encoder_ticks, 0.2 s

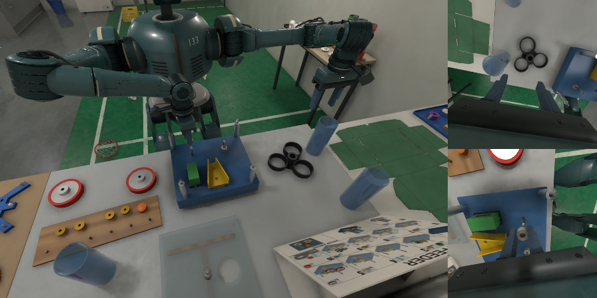R joints 110 20 -108 123 -79 71 6, 311 -30 167, 0 0 -100, -100 -5 0, 21. L joints 105 73 -85 98 97 -109 22, 417 412 292, 0 0 -100, -7 -100 0, 60. Torso joints 356. Base. Camera 826 -76 693, -62 22 -76, 32 95 1
3300,2270,824,3444,1145,2859,2111,21,3244,2882,1083,3166,3157,811,2302,60,356,0,0,2048

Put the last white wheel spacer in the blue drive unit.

3289,2264,814,3444,1128,2851,2118,0,3244,2882,1083,3166,3157,811,2302,60,356,0,0,2048
